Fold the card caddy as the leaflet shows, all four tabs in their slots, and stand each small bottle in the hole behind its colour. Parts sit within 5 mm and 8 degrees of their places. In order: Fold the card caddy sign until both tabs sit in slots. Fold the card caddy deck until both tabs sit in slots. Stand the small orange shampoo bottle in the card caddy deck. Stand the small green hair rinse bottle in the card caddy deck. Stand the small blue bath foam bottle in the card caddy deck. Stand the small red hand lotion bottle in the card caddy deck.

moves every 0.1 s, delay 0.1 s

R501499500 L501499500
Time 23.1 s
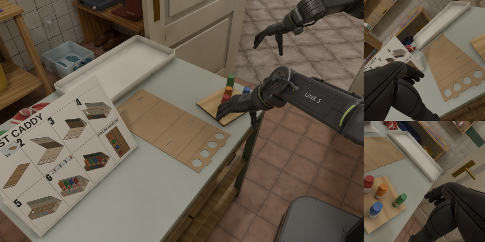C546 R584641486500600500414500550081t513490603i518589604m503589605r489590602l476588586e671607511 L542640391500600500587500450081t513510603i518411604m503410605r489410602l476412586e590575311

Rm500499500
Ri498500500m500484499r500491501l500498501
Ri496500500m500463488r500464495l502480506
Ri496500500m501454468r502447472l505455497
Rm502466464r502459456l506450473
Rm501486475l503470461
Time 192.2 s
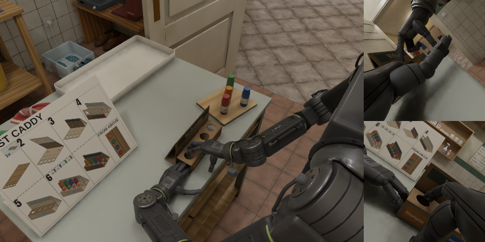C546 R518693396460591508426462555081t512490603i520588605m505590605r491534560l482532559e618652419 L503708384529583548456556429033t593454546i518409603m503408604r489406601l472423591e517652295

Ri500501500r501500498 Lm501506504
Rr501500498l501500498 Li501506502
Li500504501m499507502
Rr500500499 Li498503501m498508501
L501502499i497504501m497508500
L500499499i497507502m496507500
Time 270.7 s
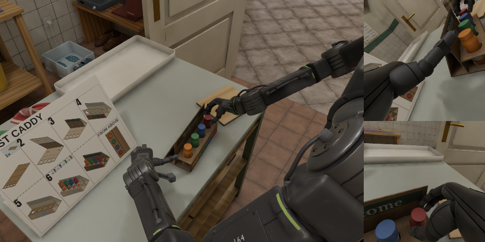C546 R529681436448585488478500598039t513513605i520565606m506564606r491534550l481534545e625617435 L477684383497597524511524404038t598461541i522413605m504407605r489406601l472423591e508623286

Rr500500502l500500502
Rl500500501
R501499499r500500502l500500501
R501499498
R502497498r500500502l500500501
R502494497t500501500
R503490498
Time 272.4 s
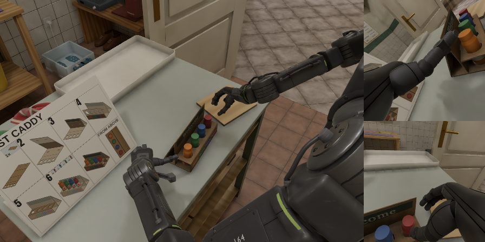C546 R536668435448585488478500598041t513513605i520566606m506566606r491534555l482533550e632611439 L477684383497597524511524404038t598461541i522413605m504407605r489406601l472423591e508623286

hold
hold
R508495498t500498500i500502500m500503500 L503494495
R516491496t500492500i500508500m500508500 L505488490
R523488495t500487500i500513500m500513500e516487506 L508481484
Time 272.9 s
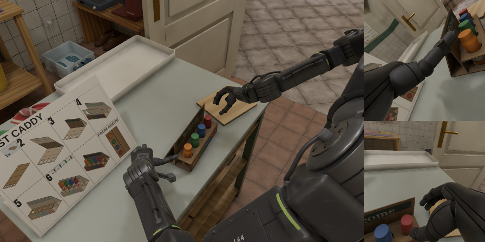C546 R537667435448585488478500598044t513512605i520567606m506568606r491534555l482533550e633610440 L477683383497597524511524404038t598461541i522413605m504407605r489406601l472423591e508623286

R525487494t500483500i500516500m500516500 L509476480
R524487494t500484498i500515498m500516499 L511473479
R522488494i500509498 L511472478
R520488495 L511472478
R519489495 L511473479
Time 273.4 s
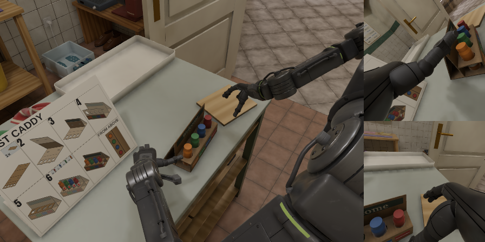C546 R546662433448585488478500598081t512490603i520588604m506589605r491534555l482533550e641605442 L481673375497597524511524404038t598461541i522413605m504407605r489406601l472423591e509621275

R518490495 L511475481
R516491495 L510479485
R511494496 L507485490
hold
hold
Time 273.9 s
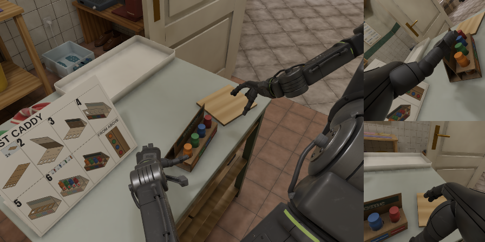C546 R552658431448585488478500598081t512489603i520589604m506590605r491534555l482533550e646600442 L484665369497597524511524404038t598461541i522413605m504407605r489406601l472423591e509617266

hold
hold
hold
hold
hold
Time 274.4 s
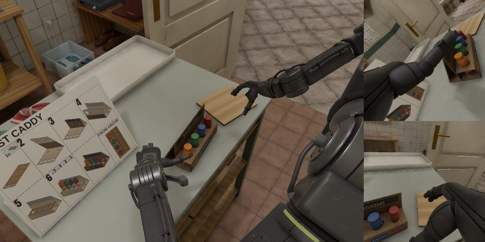C546 R552658431448585488478500598081t512489603i520589604m506590605r491534555l482533550e646600442 L484665369497597524511524404038t598461541i522413605m504407605r489406601l472423591e509616266

hold
hold
hold
hold
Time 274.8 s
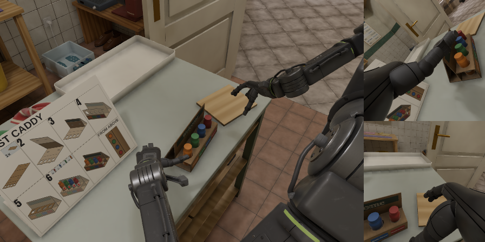C546 R553658431448585488478500598081t512489603i520589604m506590605r491534555l482533550e646600442 L484665369497597524511524404038t598461541i522413605m504407605r489406601l472423591e509616266

hold
hold
hold
hold
hold
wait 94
done
